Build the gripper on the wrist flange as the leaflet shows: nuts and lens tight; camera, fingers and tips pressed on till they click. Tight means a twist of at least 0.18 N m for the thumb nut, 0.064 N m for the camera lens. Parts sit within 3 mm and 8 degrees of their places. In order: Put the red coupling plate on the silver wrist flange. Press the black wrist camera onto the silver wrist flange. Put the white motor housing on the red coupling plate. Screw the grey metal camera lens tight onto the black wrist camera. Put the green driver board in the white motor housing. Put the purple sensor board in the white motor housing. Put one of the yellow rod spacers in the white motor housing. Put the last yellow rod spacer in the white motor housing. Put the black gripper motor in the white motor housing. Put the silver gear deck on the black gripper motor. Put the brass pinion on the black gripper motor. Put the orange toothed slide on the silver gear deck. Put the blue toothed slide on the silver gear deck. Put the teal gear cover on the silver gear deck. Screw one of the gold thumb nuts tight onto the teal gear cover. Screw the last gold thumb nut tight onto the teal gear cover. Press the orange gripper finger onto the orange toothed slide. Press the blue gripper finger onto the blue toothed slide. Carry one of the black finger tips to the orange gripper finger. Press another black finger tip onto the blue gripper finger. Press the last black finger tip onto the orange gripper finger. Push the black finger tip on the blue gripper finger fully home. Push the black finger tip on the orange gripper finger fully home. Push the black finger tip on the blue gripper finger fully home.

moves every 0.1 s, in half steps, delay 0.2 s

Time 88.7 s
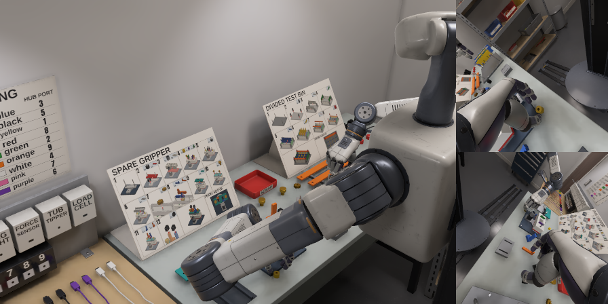C530 R597722598500600500422500437031t515515624i515578626m507543575r490540566l479539559e689652596 L539755527500600500409500459032t515477625i523429625m507430625r490460566l478461560e494682446

L500514500
hold
L500502500
hold
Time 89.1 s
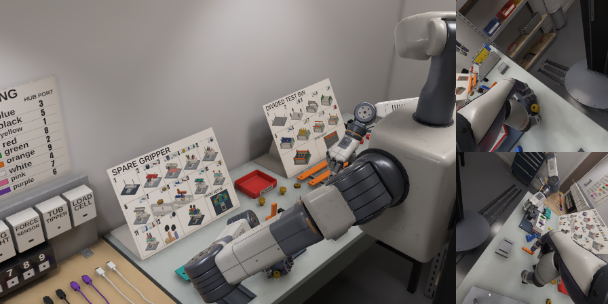C530 R597722598500600500422500437031t515515624i515578626m507543575r490540566l479539559e689652596 L540760527500600500409500459032t515477625i523429625m507430625r490460566l478461560e496684447

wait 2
Lt500494500i500503501m500504501
hold
Lt500497500i500504500m500505500
Lt500500499i500506500m500506500
Li500506500m500506500
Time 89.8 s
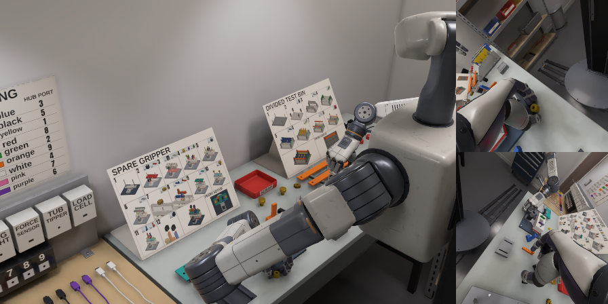C530 R597722598500600500422500437031t515515624i515578626m507543575r490540566l479539559e689652596 L539760527500600500409500459027t515474625i523431626m507433626r490460566l478461560e496684447

Li500505500m500506500
Lt499500500i500506499m500506499
Lt499500500i500506499m500506499
Li500505500m500506500
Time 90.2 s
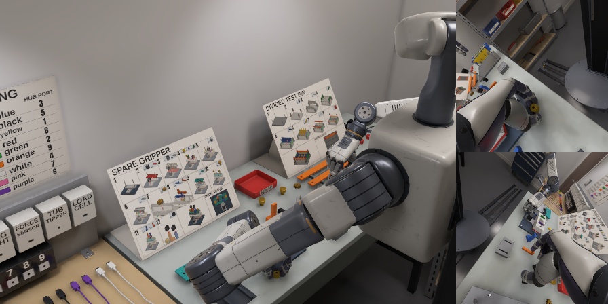C530 R597722598500600500422500437031t515515624i515578626m507543575r490540566l479539559e689652596 L540760527500600500409500459021t516475624i523438626m507439626r490460566l478461560e496684447

Li500504500m500505500
Li500504500m499506500
Li500505500
Li500504500
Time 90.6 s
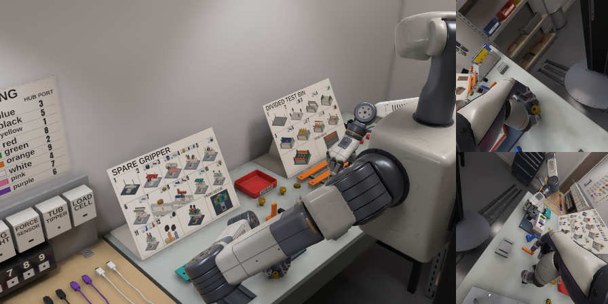C530 R597722598500600500422500437031t515515624i515578626m507543575r490540566l479539559e689652596 L540760527500600500409500459016t515475624i523444625m507445626r490460566l478461560e496684447

Lt500496500i500500499m500504498
Lt500491499i499501499m500505497r500500498l501500498
Lt501486497i499502498m499507496r500500497
L498492502i499504498m499507496l501500497
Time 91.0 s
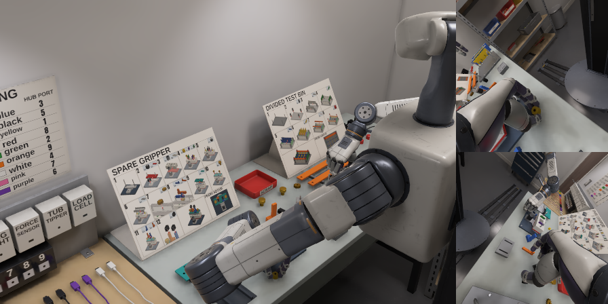C530 R597722598500600500422500437031t515515624i515578626m507543575r490540566l479539559e689652596 L540760527500600500409500459014t515476624i524448625m506447627r490460566l478461560e496684447

L498478502t500487497i499506498m499509496r500500497l501500497
L494456506500490500500t500489497i499507498r500500497
L492440512500476500500l501500497
L487430518500454500500t500490498i499505499m500507497r500500497
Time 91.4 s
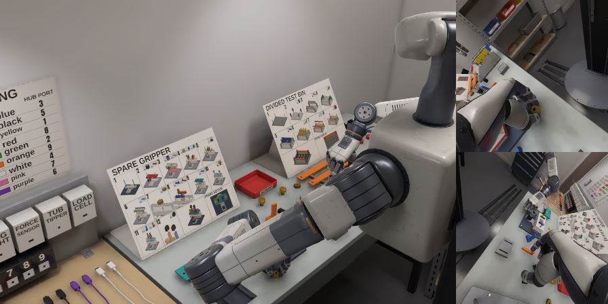C530 R597722598500600500422500437031t515515624i515578626m507543575r490540566l479539559e689652596 L540758527500600500409500459010t516472624i524446625m506447626r490460563l479461557e495684447

L481430525500434500500t500491498i499504499m500506497l500500498
L477434531500420500500r499500497l500499498
L477444535500414500500t500490498
L477452537500412500500t500488497i499504498r500499498
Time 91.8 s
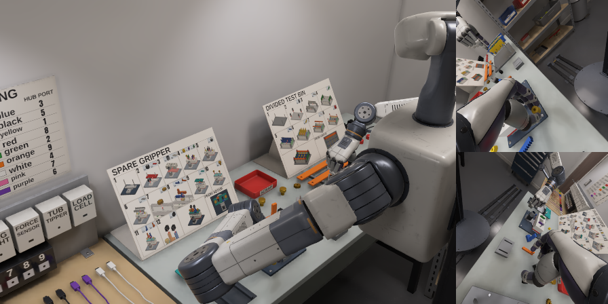C530 R597722598500600500422500437031t515515624i515578626m507543575r490540566l479539559e689652596 L537746531500600500422500437011t515473624i524447625m507448626r491460560l480461554e493680442

L475458537500412500500t500487497i499505498m499507497l500499499
L475458537502412500500
L475458537502410500500r499499499
L475466537500412500500m499508496r499499499l500499499e533546539
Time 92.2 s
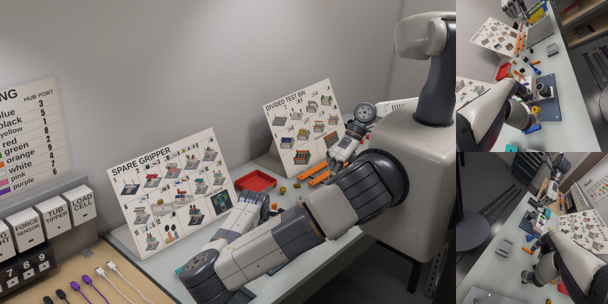C530 R597722598500600500422500437031t515515624i515578626m507543575r490540566l479539559e689652596 L533736537500600500468499405011t515473624i524448625m507448626r490459558l479460552e494682439

L475474537500412500500i498505498e536548555
L477488535498414500500e540550563
L479496533500418500500t501487497r500499499e546550566
L483504527498432500500
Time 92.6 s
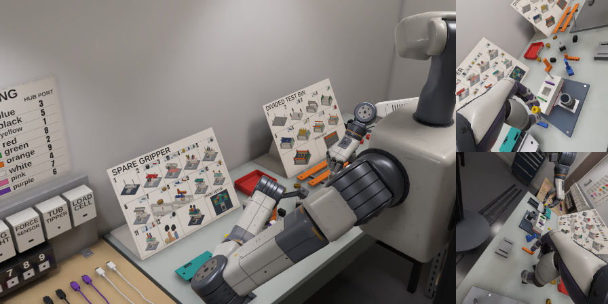C530 R597722598500600500422500437031t515515624i515578626m507543575r490540566l479539559e689652596 L528729544500600500524500403010t515473624i524447625m507448627r490458557l478459551e500690444

L487508520498450502500
L492510512498470502500
L496510504t500489497i499504498m498507496
Lt500490498i499503499m498506497r500499500
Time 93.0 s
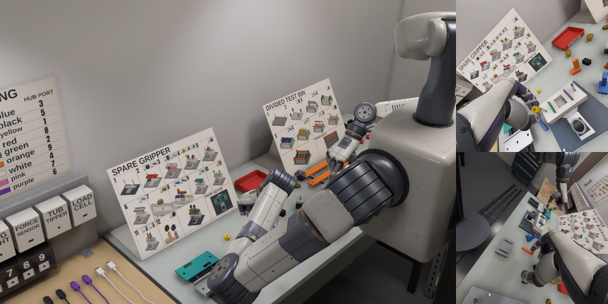C530 R597722598500600500422500437031t515515624i515578626m507543575r490540566l479539559e689652596 L524729550501600501565500424010t516473624i523447625m507448626r490458556l478458551e508698455

hold
hold
Lt500491498
hold
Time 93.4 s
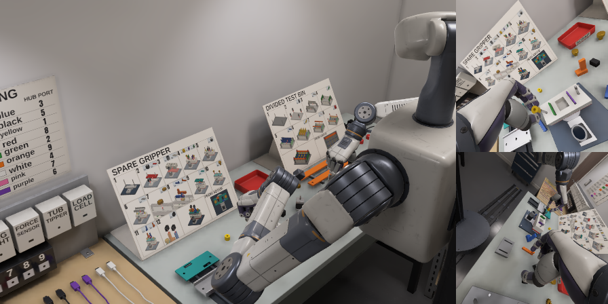C530 R597722598500600500422500437031t515515624i515578626m507543575r490540566l479539559e689652596 L524730550500600500569500428011t516473625i523446625m506448626r490457556l478458551e509699456

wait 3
L500504502
L498506504
L496508504
L496506504
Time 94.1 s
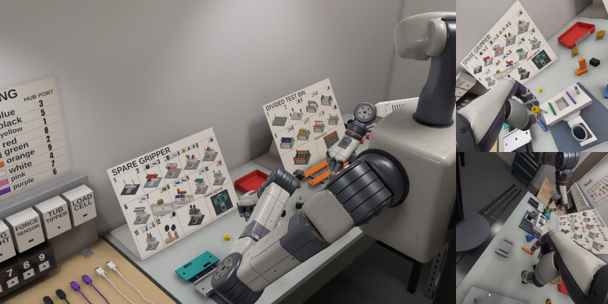C530 R597722598500600500422500437031t515515624i515578626m507543575r490540566l479539559e689652596 L524731551500600500569500428011t516473625i523446626m506448626r490457556l478458551e509699456

L496506502
L498508502t499491498i500505498m500505498
L500508500
L500508500
